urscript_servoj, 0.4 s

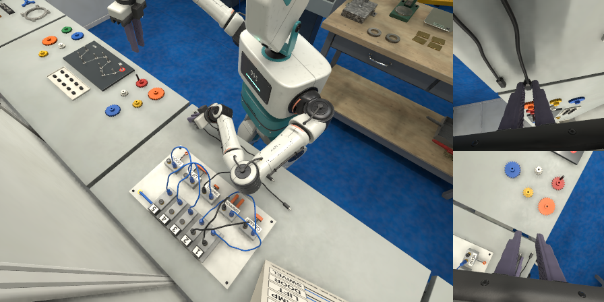R joints 133 41 -100 75 -70 115 84, 477 -302 1221, 9 -9 -99, -76 -65 -1, 27. L joints 80 16 -102 120 -146 51 55, 368 -150 894, 33 -65 -68, 92 40 6, 14. Torso joints 350. Base. Camera 527 524 1767, -23 -44 -87, -89 45 0
servoj([2.3225, 0.7126, -1.7496, 1.3161, -1.2229, 1.9992, 1.4706]) # right
rq_move(201) # right
servoj([1.3981, 0.2802, -1.7861, 2.0976, -2.5407, 0.8961, 0.9593]) # left
rq_move(226) # left
set_torso([0.350])
set_base([0.000, 0.000, 0.0000])

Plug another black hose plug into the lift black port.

servoj([2.3135, 0.7272, -1.7519, 1.3450, -1.2250, 1.9841, 1.4834]) # right
servoj([1.5947, 0.1527, -1.7456, 2.0399, -2.2804, 1.1750, 0.9347]) # left
rq_move(255) # left
set_torso([0.358])
set_base([0.000, 0.000, 0.0002])
